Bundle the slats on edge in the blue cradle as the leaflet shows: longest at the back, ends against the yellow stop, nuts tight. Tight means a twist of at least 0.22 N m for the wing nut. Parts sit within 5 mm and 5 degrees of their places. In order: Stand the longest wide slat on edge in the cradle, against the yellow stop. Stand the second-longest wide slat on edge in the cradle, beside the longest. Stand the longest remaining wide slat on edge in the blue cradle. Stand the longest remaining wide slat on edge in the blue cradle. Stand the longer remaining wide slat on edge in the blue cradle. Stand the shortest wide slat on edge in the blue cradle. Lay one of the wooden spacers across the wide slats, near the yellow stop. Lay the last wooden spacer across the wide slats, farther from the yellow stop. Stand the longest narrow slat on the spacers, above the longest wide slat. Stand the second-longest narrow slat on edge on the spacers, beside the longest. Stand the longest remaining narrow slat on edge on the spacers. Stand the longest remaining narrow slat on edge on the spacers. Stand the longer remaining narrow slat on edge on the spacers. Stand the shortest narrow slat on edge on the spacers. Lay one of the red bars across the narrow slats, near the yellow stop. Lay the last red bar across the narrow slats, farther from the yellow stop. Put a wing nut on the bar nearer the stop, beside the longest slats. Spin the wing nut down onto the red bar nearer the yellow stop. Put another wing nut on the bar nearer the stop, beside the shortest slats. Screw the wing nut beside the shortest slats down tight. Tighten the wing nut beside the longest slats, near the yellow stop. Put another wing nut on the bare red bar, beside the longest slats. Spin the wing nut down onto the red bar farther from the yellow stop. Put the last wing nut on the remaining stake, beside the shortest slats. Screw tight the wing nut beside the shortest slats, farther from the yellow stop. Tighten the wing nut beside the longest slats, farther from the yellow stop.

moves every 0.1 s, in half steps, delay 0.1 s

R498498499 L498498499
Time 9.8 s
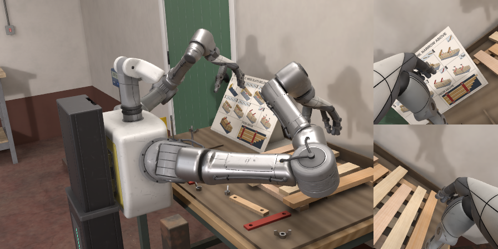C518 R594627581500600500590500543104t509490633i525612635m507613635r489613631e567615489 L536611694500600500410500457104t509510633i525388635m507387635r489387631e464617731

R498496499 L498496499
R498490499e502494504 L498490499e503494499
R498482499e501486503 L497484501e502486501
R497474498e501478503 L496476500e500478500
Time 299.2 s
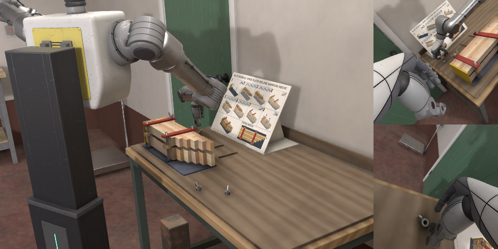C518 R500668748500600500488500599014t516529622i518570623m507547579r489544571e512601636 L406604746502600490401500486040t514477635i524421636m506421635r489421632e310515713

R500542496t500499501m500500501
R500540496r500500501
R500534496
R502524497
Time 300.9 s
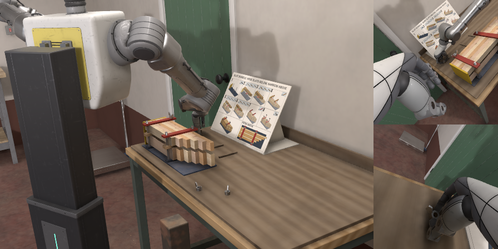C518 R500679748500600500489500599005t517536622i518568623m507547580r489544571e506603639 L406604746502599490401500486040t514477635i524421636m506421635r489421632e310515713

R499488494t500504499i500496499
R500466496t500503499i500498499m500500497r500500497
R495442492500502500500t500502499m500500497r500500497
R477414484500508500500m500500497
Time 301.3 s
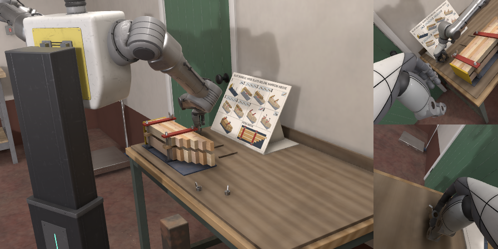C518 R500672747500600500489500599004t517537622i518568623m507547576r489544567e510602637 L406604746502599490401500486040t514477635i524421636m506421635r489421632e310515713

R461398471500514500500r500501498
R449386464500518500500t500503499i501496499e525502478
R443384460500522500500t500503499m500500499r500501498e516500489
R434390454499524502500t500504499m500501498
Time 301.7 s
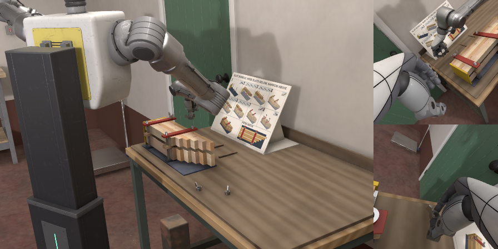C518 R490650741500600501502499600004t517537622i518568623m507547573r489545565e516604630 L406604746502599490401500486040t514477635i524421636m506421635r489421632e310515713

R421402449499528502500t500504499i501495498r500501498
R408428440497534501500t500504499m500501498r500501498
R395454430497538501500t500504499m500500498
R388486426497540501500t500505499e439526511
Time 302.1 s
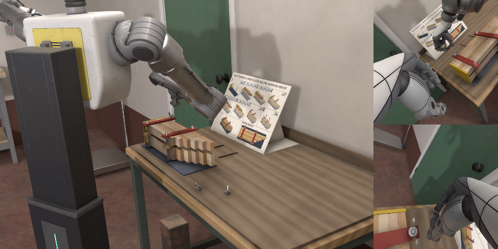C518 R472635729499600501525499597004t517537622i519567623m507548571r489546563e508610629 L406604746502599490401500486040t514477635i524421636m506421635r489421632e310515713

R387510425497540498500e436524512
R392522428497540498500e421530510
R402524434497536501500e412536502
R430526454498526499500
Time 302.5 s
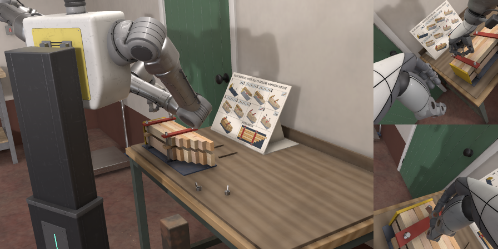C518 R450638715499600501551500586004t517537622i519567623m507548570r489546562e494617630 L406604746502599490401500486040t514477635i524421636m506421635r489421632e310515713

R460530473498514499500
R484522488
Rt500503499i500497499
Rt500502499i500498499m500500502r500499501
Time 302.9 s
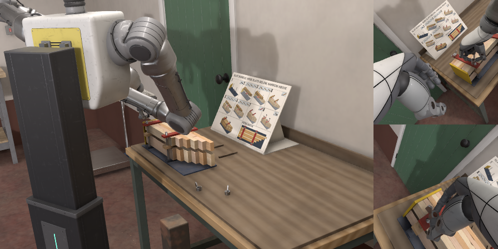C518 R445642712500600500557500583004t517537622i519567623m507548570r489546562e488619628 L406604746502599490401500486040t514477635i524421636m506421635r489421632e310515713

Rt500502499r500499502
Rt500502499m500500503
R500504493t500503499
R501508491497500501500
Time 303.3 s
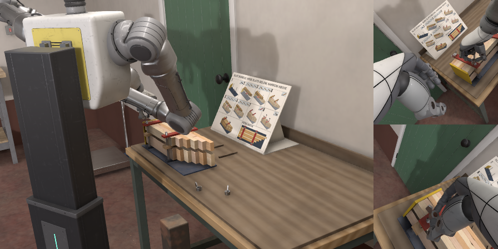C518 R445643711500600500556500583005t517537622i518568623m507548573r489545564e488619628 L406604746502599490401500486040t514477635i524421636m506421635r489421632e310515713

R503508492
R500504496
R499506497
R499506497
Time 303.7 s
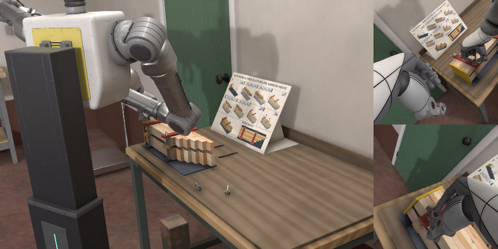C518 R445645711499600499556501583005t517537622i518568623m507548573r489545564e488620627 L406604746502599490401500486040t514477635i524421636m506421635r489421632e310515713

R502508497
R502508497
hold
R499502497t499502500r500500501
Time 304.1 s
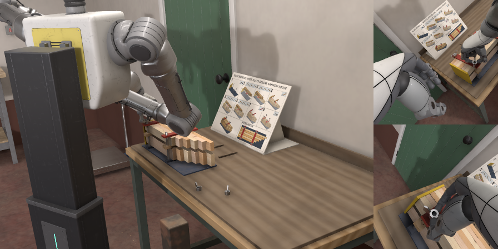C518 R445646711499600499556501583004t518537622i518567623m507548573r489545564e488620627 L406604746502600490401500486040t514477635i524421636m506421635r489421632e310515713

Rt499502500
R499498497t499502500i500497500
Rt499502500i500498500
Rt500501500i500499500
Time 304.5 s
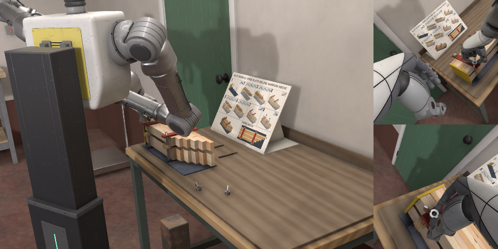C518 R445646711499600499556501583004t518538622i518567624m507548573r489545565e488620627 L406604746502600490401500486040t514477635i524421636m506421635r489421632e310515713

R499496497t500499500i500500499
R500492500i500501499
R501488506502498501500t500498499
R501486510503488499500i500502500
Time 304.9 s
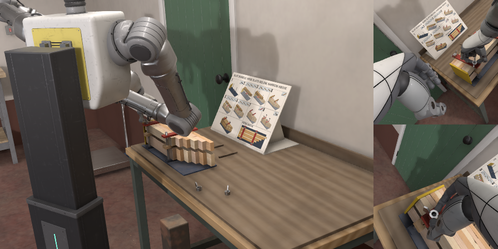C518 R445645711499600499556501583006t517536622i518569623m507548573r489545565e488620627 L406604746502599490401500486040t514477635i524421636m506421635r489421632e310515713

R500486512501478498500t500497499i500503500
R498484515500468500500t498491500i499507500m500499503r500499502e532478517
R496484518500462500500t498487500i499510500m500499505r500499504e538474519
R490490520502460501500t497485500i498512501m500500505r500499505e535476515
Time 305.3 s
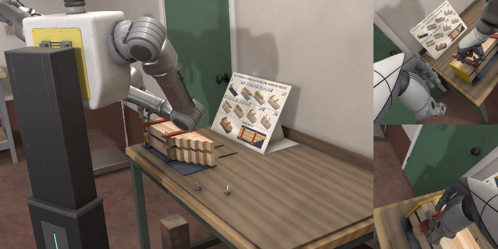C518 R444643715500600499537501593016t516528622i517575623m507547576r489544567e494616630 L406604746502600490401500486040t514477635i524421636m506421635r489421632e310515713

R485494521502458501500t498488503i499512505m500500504e531476515
R475496529502460501500t498490506i499511508e519474523
R467498541502462501500t498490509i500510510r500500501
R485498547502472501500t497488509i500509507m500500501
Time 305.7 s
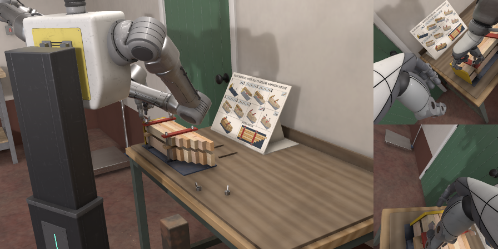C518 R440642722501600500510500600039t513514628i516591631m507547579r489544571e498611635 L406604746502600490401500486040t514477635i524421636m506421635r489421632e310515713

R510498544502484501500t498492506i500506504
R535498527t499494503i500502502
R550498507t500500501
R551498482t500501500i500499500
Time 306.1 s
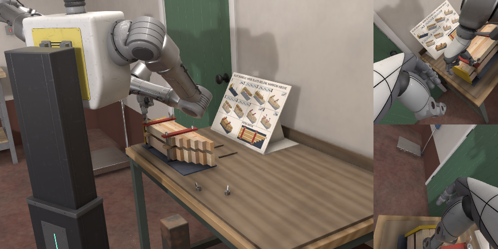C518 R444642729500600500503500600050t511505634i516596636m507547580r489544571e501608637 L406604746502599490401500486040t514477635i524421636m506421635r489421632e310515713

R540500462
R516500448t500499499e528510470
R492500445500498500500
R467500458500496500500t499495499
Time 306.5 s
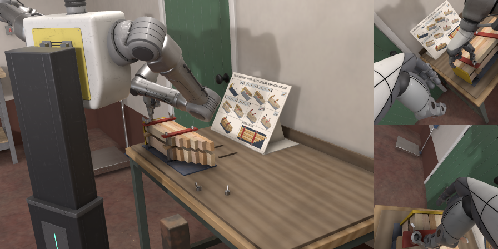C518 R448642720500600501502499600045t512510634i516596635m507547580r489544571e507610630 L406604746502599490401500486040t514477635i524421636m506421635r489421632e310515713

R451500477498494499500t499494499
R446500504498492499500t499495500
R451498526500492500500
R474498542499492502500
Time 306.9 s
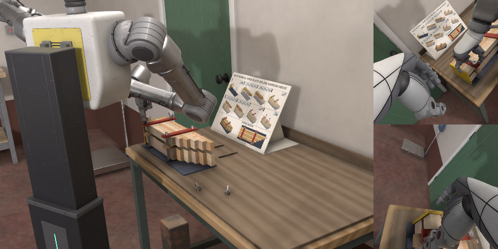C518 R439643720501600500497500600053t511502633i516596635m507547580r489544571e501610634 L406604746502600490401500486040t514477635i524421636m506421635r489421632e310515713

R498498548502492501500t500502500
R525498539502492501500t500504500
R544496525502490501500t501505500
R550496498502490501500
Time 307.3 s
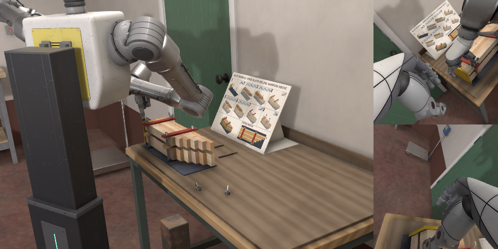C518 R441643728500600500491500600051t511504633i516596635m507547580r489544571e502606637 L406604746502599490401500486040t514477635i524421636m506421635r489421632e310515713

R546498475502490501500t500504501e548492476
R528500454500492500500
R507500443500492500500
R479502447500490500500t499497500
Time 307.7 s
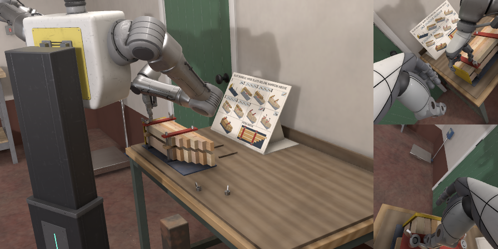C518 R447642722500600501485499599043t512512634i516596635m507547580r489544571e510607631 L406604746502599490401500486040t514477635i524421636m506421635r489421632e310515713

R459500460500490500500t499495499
R446500485500490500500t499494499
R445500508500490500500
R458498533500492500500
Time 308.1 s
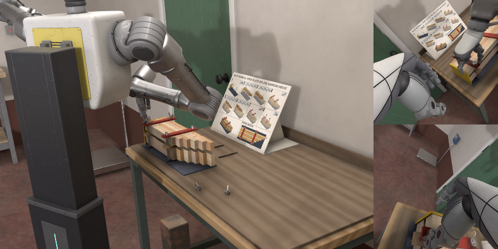C518 R438643718500600501477499597051t511504633i516596635m507547580r489544571e506608633 L406604746502600490401500486040t514477635i524421636m506421635r489421632e310515713

R481498545500492500500
R509496546500492500500
R532496536499490502500t500504501
R548496513502490501500t501505501
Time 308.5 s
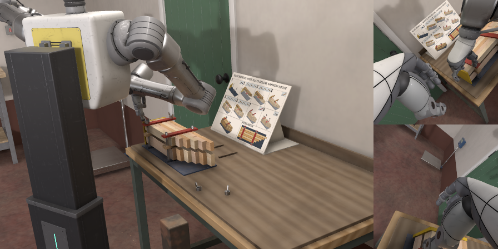C518 R437643727500600500471501596051t511504633i516596635m507547580r489544571e505604639 L406604746502599490401500486040t514477635i524421636m506421635r489421632e310515713

R551498489502492501500e546486484
R541500464502492501500t500502500
R524500449500490500500
R497500444500490500500t499497499
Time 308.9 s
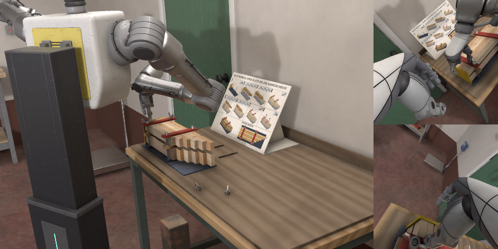C518 R445643723500600501465499594044t512511634i516596635m507547580r489544571e514603633 L406604746502599490401500486040t514477635i524421636m506421635r489421632e310515713

R472500450500490500500
R453500469500490500500t499495499
R444500491498492499500t499496500
R450498516498492499500
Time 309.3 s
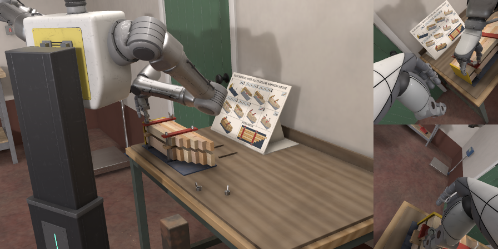C518 R437643716500600500459500591050t511505633i516596635m507547580r489544571e511605633 L406604746502600490401500486040t514477635i524421636m506421635r489421632e310515713

R465498537500492500500
R492496547502492501500t500503500
R518498544502490501500t501505500
R538498526502490501500t501506500
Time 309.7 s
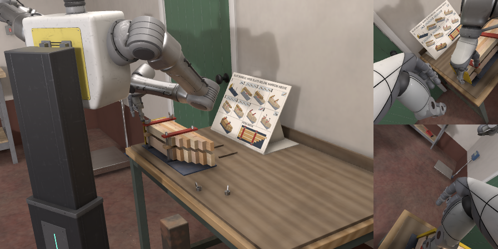C518 R434643725500600500453500588051t511504633i516596635m507547580r489544571e508601640 L406604746502599490401500486040t514477635i524421636m506421635r489421632e310515713

R551498506502492501500t501505501
R549498481500492500500
R537498459500490500500
R513500445500490500500
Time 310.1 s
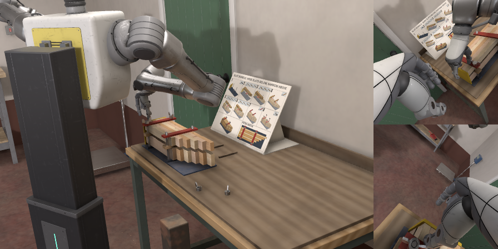C518 R443643723500600500448500585043t512512634i516596635m507547580r489544571e515599636 L406604746502599490401500486040t514477635i524421636m506421635r489421632e310515713

R491500443500490500500t499496500e520504479
R466500456499490502500t499494499e500504496
R450500474499490502500t499494499e481504512
R445498501500492500500e468500529
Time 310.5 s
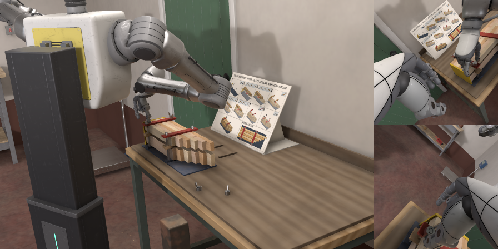C518 R437643715500600500441499581050t511505634i516596635m507547580r489544571e516600634 L406604746502600490401500486040t514477635i524421636m506421635r489421632e310515713

R453498523500492500500
R477498537500492500500
R499494539500488500500t500503500
R501484517500466500500t500504500
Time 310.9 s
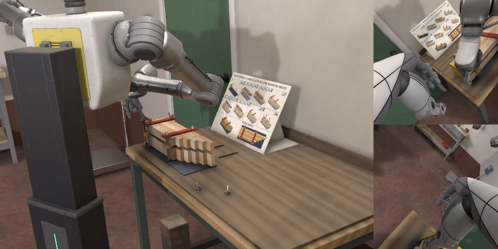C518 R431644721500600500436500577052t511503633i516596635m507547580r489544571e511597641 L405604746502600490401500486040t514477635i524421636m506421635r489421632e310515713

R496472488502440501500t501505501
R527476465500416500500
R563486455500398500500e550408522
R577496459499394502500e528430520
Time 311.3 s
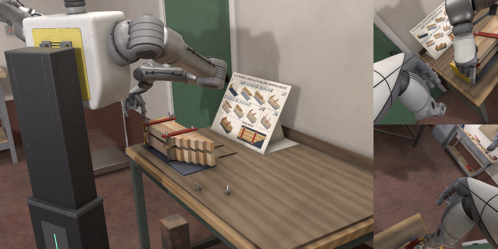C518 R436640717501600501405501532040t513514634i516596635m507547580r489544571e520581647 L405604746502600490401500486040t514477635i524421636m506421635r489421632e310515713

R564502465498404503500t499493500e498462522
R543502480497440501500t497484500
Rt496475500
Rt498486499
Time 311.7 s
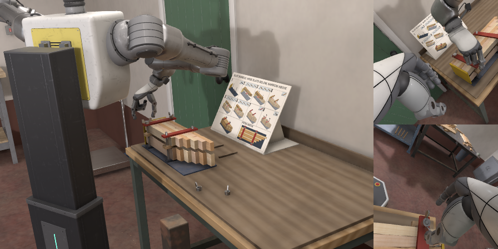C518 R444640712500600501401500487047t512508634i516596635m507547580r489544571e520575649 L406604746502599490401500486040t514477635i524421636m506421635r489421632e310515713

Rt499497500
R499498494500498500500t500502500
hold
R500498496498522499500t501507496i500496497
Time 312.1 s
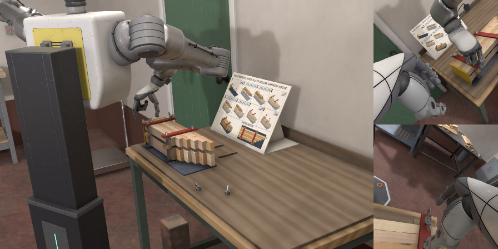C518 R445640712500600501401500486050t511505634i516596635m507547580r489544571e520576649 L406604746502600490401500486040t514477635i524421636m506421635r489421632e310515713

R501500494498562499500t502509493i500492494
R504500493500590500500t502510491i500490490
R503498492502598501500t501505495i500496495e534548441
R500498493502600501500t501504496i500496495e509578440
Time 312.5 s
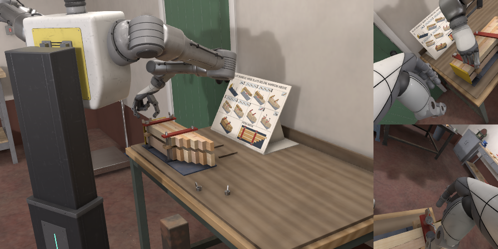C518 R445641712501600499408501539034t514516625i516585626m507547580r489544571e528580640 L406604746502599490401500486040t514477635i524421636m506421635r489421632e310515713

R496498495503602499500t500506500i501495500m500500499r500500499
R498498496503602499500t500499501i500499499m499500500r500500501
R497498498504602500500t500501500i500499500m499500500
R499500497504602498500t500507500i501491497m500500498r500500499
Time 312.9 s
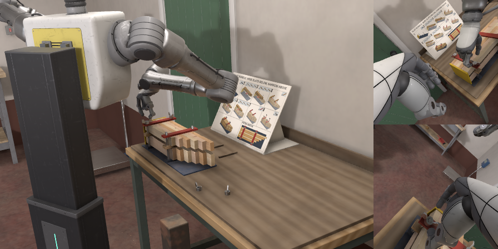C518 R445641712499600498458501591031t514517625i516583626m506547580r489544572e521600630 L406604746502599490401500486040t514477635i524421636m506421635r489421632e310515713

R500498496502602497500t500499499i500500499m501500500r500500499
R500498496502580497500t500503499i501498499
R500498496502542497500t499496498i499506500r500500501
hold
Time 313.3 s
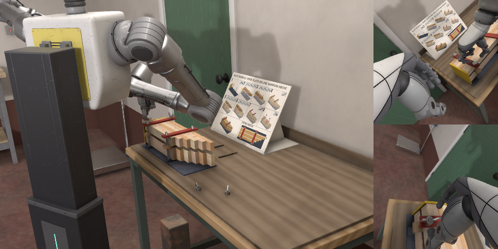C518 R445640711499600499511501599027t515520624i517580624m507547580r489544571e507612628 L405604746502599490401500486040t514477635i524421636m506421635r489421632e310515713

R502498497i499503500
hold
R501504498t501503499i501497499
R500512500502500501500t501507499i501493499
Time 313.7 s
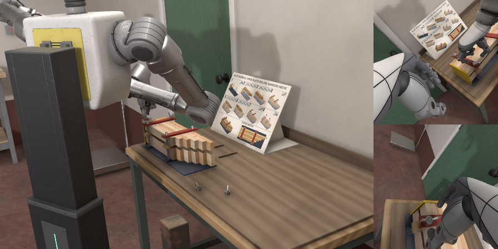C518 R445641711500600500511500599030t514518623i516583624m507547580r489544571e506612628 L406604746502600490401500486040t514477635i524421636m506421635r489421632e310515713

R501518498t501510500i501490500
R504518498t502509500i501490500
R504518498i500495500
R501516498i501496500
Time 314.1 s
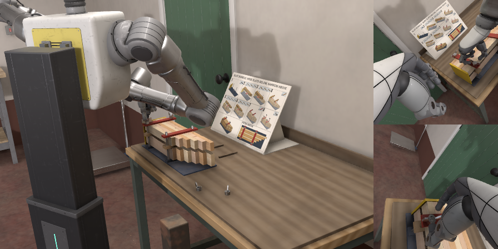C518 R445645712500600500511500599014t516529622i518572624m507547580r489544571e506613627 L406604746502599490401500486040t514477635i524421636m506421635r489421632e310515713

R499512497t500502499i500498499
R499508497t501509498i502490497m500500498r500500498
R500504496501508498500t500501500i500499500m499500500r500499500
R502502497501524498500t500507498i501493498m500500499r500500498
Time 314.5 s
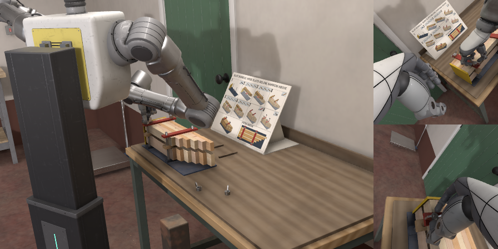C518 R445647712500600500513500599006t517534621i519566622m507547579r489543570e505614626 L406604746502599490401500486040t514477635i524421636m506421635r489421632e310515713

R499500497500540500500t499497501i499505502m500500502r500500501
R499498497500550500500e443518509
R499498497500558500500i499505502
R499498497501560498500
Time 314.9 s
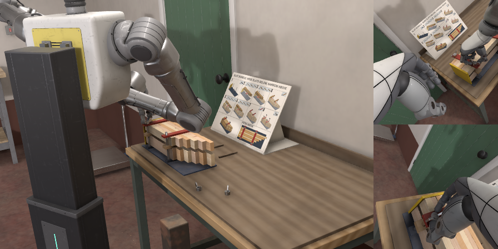C518 R445647712500600500545500589010t517532622i518570624m507547580r489543571e494618627 L406604746502600490401500486040t514477635i524421636m506421635r489421632e310515713

R498498496501556498500i500500499
R498498496501548498500i500499499e450500520
R498498496501534498500t500501500
R499498497e488492516
